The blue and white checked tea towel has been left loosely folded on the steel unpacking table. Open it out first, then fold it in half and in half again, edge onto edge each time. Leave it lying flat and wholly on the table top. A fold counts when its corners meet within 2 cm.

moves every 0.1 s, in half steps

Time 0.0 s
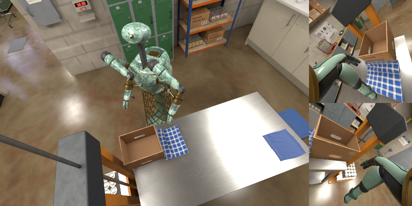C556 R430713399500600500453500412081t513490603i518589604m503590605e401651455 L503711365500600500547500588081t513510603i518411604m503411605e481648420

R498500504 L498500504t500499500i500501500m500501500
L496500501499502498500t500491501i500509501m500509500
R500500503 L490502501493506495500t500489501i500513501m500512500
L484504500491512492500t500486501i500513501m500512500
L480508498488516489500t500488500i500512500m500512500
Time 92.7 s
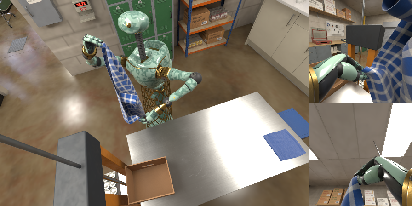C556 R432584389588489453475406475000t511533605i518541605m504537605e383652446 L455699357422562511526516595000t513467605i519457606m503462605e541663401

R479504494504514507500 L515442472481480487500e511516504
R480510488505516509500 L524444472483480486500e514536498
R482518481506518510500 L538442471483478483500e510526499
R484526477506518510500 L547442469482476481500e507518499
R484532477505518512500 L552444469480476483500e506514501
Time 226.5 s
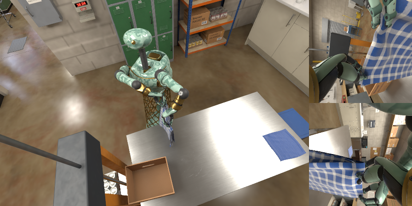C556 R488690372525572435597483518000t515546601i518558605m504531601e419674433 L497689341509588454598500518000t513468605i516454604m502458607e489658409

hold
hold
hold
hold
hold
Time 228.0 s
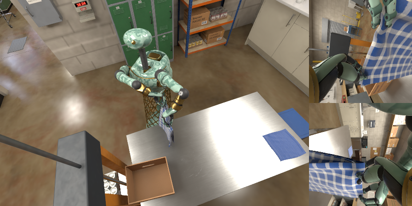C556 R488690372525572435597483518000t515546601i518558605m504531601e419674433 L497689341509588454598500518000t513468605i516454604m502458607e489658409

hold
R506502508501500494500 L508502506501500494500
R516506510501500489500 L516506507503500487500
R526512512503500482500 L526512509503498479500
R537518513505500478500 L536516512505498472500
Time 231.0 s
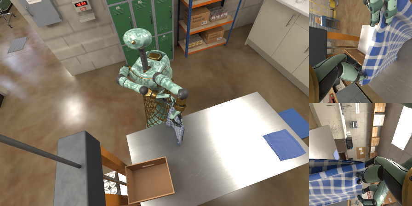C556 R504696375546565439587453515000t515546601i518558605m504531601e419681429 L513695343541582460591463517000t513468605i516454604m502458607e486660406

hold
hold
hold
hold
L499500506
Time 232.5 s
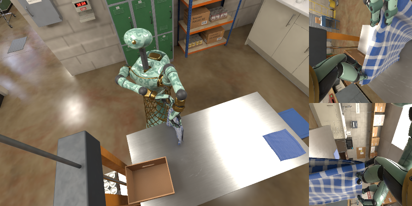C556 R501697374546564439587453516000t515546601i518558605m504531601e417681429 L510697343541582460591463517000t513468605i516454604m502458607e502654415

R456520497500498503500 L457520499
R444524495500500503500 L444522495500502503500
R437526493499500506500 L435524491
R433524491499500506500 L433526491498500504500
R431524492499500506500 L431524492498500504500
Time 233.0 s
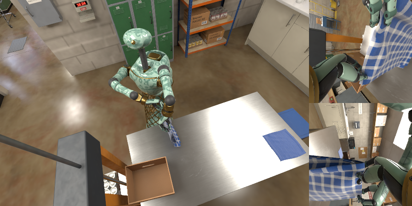C556 R484704371544566439588456517000t515546601i518558605m504531601e405686428 L494704340539583459592465517000t513468605i516454604m502458607e494655414

R432526494498500507500 L432526494499500506500
R437530493498500507500 L435530494499500506500
R440536493499500506500 L440536493498502504500
R442542493499500506500 L442542493498502504500
R442546493499500508500 L442546493498500507500
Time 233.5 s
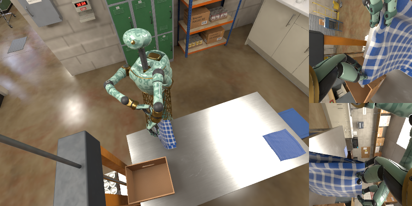C556 R469713368541567438590461517000t515546601i518558605m504531601e393694430 L478712337536584459593468517000t513468605i516454604m502458607e487657411

R444548492499500508500 L445548494e468524474
R445548494499500506500 L446548495498500504500
R444548495499500506500 L444546495497500505500
R449542495498500507500 L449542495499500506500
R459536498499502506500 L458536496498502504500
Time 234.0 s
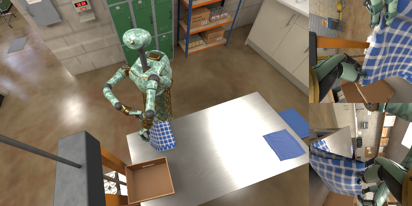C556 R452727365537569437593467518000t515546601i518558605m504531601e385703432 L461727334533585459595472517000t513468605i516454604m502458607e479663406

R470528499501502504500 L470528499498502504500
R477520501 L478520502
R488510502500500503500 L488512502
R495504504 L495504504
hold
hold
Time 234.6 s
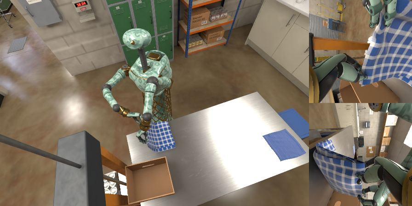C556 R448731364535570437593469517000t515546601i518558605m504531601e384706433 L457731334531585458595474517000t513468605i516454604m502458607e477665404

hold
hold
R501498504
R503498503 L503498503
hold
R501498504
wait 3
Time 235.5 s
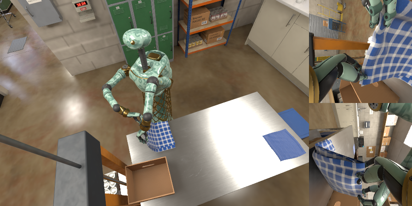C556 R448731364535570437593469517000t515546601i518558605m504531601e384706433 L457730334531585458595474517000t513468605i516454604m502458607e478665404

R512488508498500501500 L511488507502500496500
R525474511497500505500 L523474509501500492500
R540460514496500508500 L539462512501498486500
R550452516498500510500e531458487 L548454514502498483500
R557446518499500511500 L554448515503500482500
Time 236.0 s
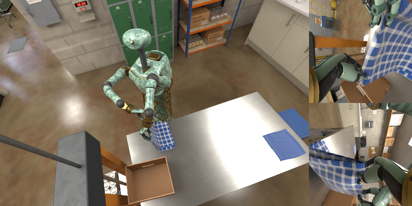C556 R458721366530571436595476518000t515546601i518558605m504531601e388697431 L467721335540582459592463517000t513468605i516454604m502458607e478663407

R559442518497500513500 L556444514505500481500
R558442517496500511500 L556444514505500478500
R558444517498500510500 L554444515504500476500
R552446516496500508500 L548446514504498476500
R547446516496500508500 L543448514504498473500
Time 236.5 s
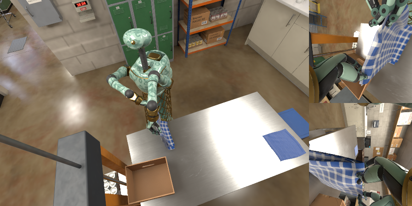C556 R472707369522572435597486518000t515546601i518558605m504531601e402681431 L481707338555575462583446515000t513468605i516454604m502458607e480660410

R544448515498500507500 L539452512506500469500
R540454514498500507500 L536456512506500466500
R530462511 L529466510505500472500
R523472509497500503500 L522474508503500479500
R514480507 L514482507501500486500
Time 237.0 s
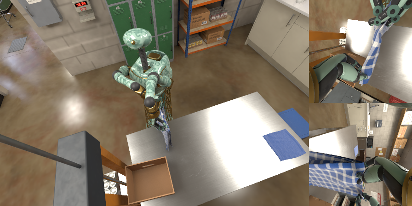C556 R483695371518573433598493518000t515546601i518558605m504531601e415675433 L492695340573559465566425512000t513467605i516454604m502458607e479662408

R509486508498500501500 L508488506501500492500
L502494506501500494500
hold
L499500506
hold
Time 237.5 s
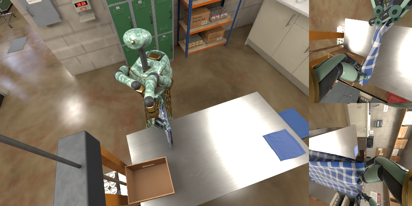C556 R484694371517572433598493518000t515546601i518558605m504531601e417674433 L492694340575557466563423512000t513467605i516454604m502458607e478662408

hold
hold
hold
L499502506
hold
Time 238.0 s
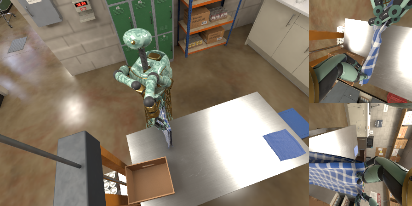C556 R484694371517572433598493518000t515546601i518558605m504531601e417674433 L492694340575557466563423512000t513467605i516454604m502458607e478662408

L499500506
hold
hold
hold
hold
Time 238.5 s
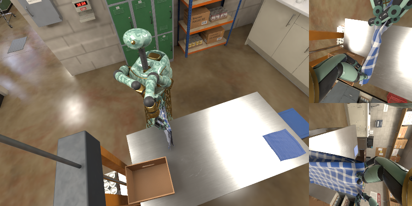C556 R484694371517572433598493518000t515546601i518558605m504531601e417674433 L492694340575557466563423512000t513467605i516454604m502458607e478662408

hold
hold
hold
hold
hold
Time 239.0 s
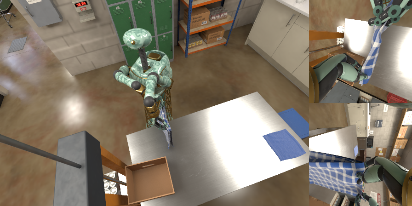C556 R484694371517572433598493518000t515546601i518558605m504531601e417674433 L492694340575557466563423512000t513467605i516454604m502458607e478662408

hold
hold
hold
hold
hold
hold
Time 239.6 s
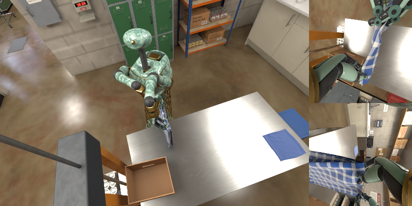C556 R484694371517572433598493518000t515546601i518558605m504531601e417674433 L492694340575557466563423512000t513467605i516454604m502458607e478662408

hold
hold
R506502508502500496500 L508500506500500497500
R516502510502500490500 L518500509501500492500
R527502511504500483500 L530502511503500485500
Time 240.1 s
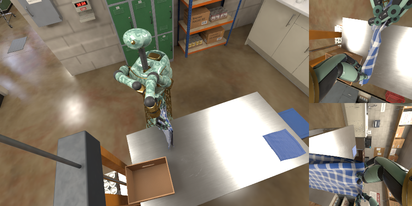C556 R487694372521572434598488518000t515546601i518558605m504531601e417674433 L495694341577553466560420511000t513467605i516454604m502458607e478662409

R539504512504500476500 L539502512505500481500
R541504512504500473500 L544502513503500479500
R540504514505500475500 L544502513503500479500
R531504513505500481500 L533502512504498483500
R520502509504500486500 L520502509503498487500
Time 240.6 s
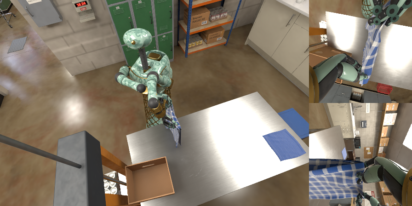C556 R498695374536569438593467516000t515546601i518558605m504531601e419678431 L507694343586541468545411508000t514467605i516454604m502458607e478661410

R511500507502500490500 L512500508501500492500
R506502508499500493500 L508500506501500494500
R504502507
hold
hold
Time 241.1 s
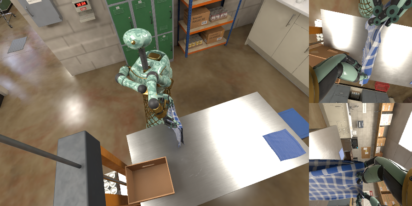C556 R499695374539568438591463516000t515546601i518558605m504531601e419679430 L508694343587538469542409508000t514467605i516454604m502458607e477661410

hold
L499500506
hold
hold
hold
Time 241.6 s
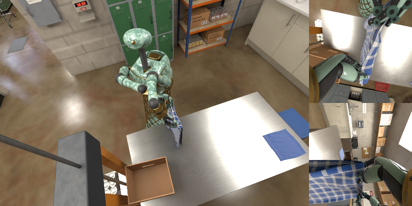C556 R500696374539568438591463516000t515546601i518558605m504531601e419679430 L508694343587538469542410508000t514467605i516454604m502458607e477661410

hold
hold
hold
hold
hold
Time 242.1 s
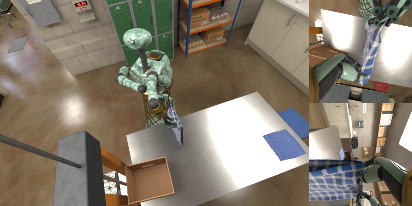C556 R500696374539568438591463516000t515546601i518558605m504531601e419679430 L508694343587538469542410508000t514467605i516454604m502458607e477661410

hold
hold
hold
hold
hold
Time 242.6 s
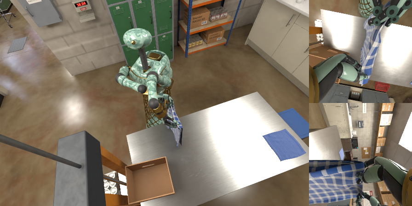C556 R500695374539568438591463516000t515546601i518558605m504531601e419679430 L508694343587538469542410508000t514467605i516454604m502458607e477661410

hold
hold
hold
hold
hold
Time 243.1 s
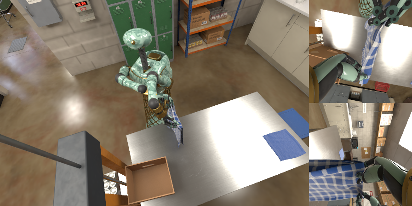C556 R500696374539568438591463516000t515546601i518558605m504531601e419679430 L508694343587538469542410508000t514467605i516454604m502458607e477661410

R490506503 L491506502
R480512501 L480514501
R467516498 L469520500
R459522498500498500500 L459522498500502500500
R449524495 L448524494498502501500e474526485
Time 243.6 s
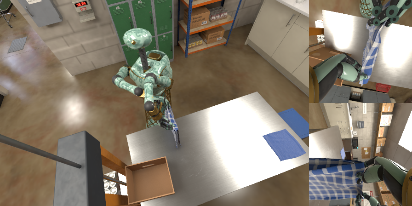C556 R492700373539568438591463517000t515546601i518558605m504531601e413681429 L501699342587538468542410507000t514467605i516454604m502458607e474664409

R440526493500500503500 L440528493e478528480
R434526493 L434526493500500503500e488524476
R434524493500500503500 L434524493498500504500e488528473
R437526493499500506500 L438526494498500504500
R440530493499500506500 L441530495498502507500
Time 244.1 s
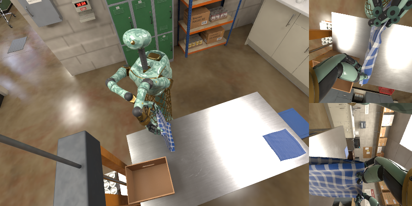C556 R474707369537569438592465517000t515546601i518558605m504531601e399687429 L482707338586540468544411508000t514467605i516454604m502458607e468670405

R444536495499500506500 L445536494498502510500
R446542495499500506500 L446542495498500510500
R449548495499500506500 L449548495499500511500
R449550495498500507500 L452550496497500513500
R449550495499500508500 L453550497497500513500
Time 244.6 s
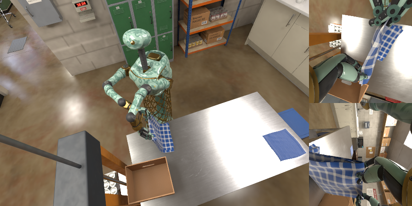C556 R459720367534570437594471518000t515546601i518558605m504531601e390696431 L467720335582548467553416510000t514467605i516454604m502458607e465678401

R452548496499502508500 L453548497497502513500
R458544496499502506500 L459542498496502511500
R465538498499500506500 L467536501498500510500
R473526499 L477528504498500507500
R481518503500500503500 L485520504499500506500
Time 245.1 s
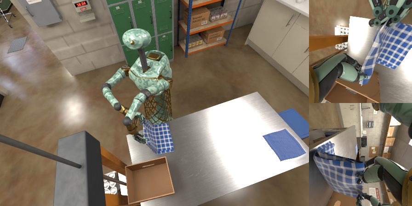C556 R449730365531571436595475518000t515546601i518558605m504531601e385703433 L457730333577554466560421511000t513467605i516454604m502458607e463686397

R491510505 L494510505
hold
hold
hold
hold
hold
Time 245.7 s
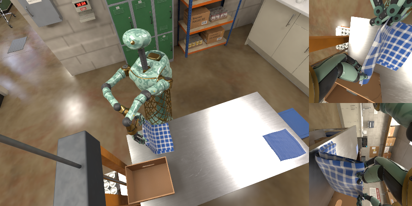C556 R448731365530571436595475518000t515546601i518558605m504531601e384703433 L456730333577555466561421511000t513467605i516454604m502458607e463688396

R501498502 L506500510
L507500512
hold
L505502509
hold
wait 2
